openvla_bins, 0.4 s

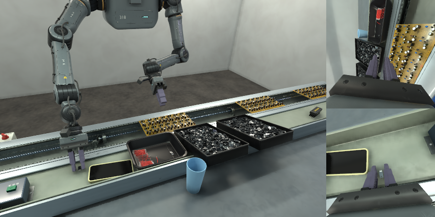R -323 223 765, 19 98 -9, -94 16 -31, 22. L -1 -32 994, 28 87 -39, -19 45 87, 20. Base. Camera 595, 2 -86 -50

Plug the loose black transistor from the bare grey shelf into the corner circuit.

129 127 127 128 128 128 59 128 128 128 128 128 128 55 128 128 128
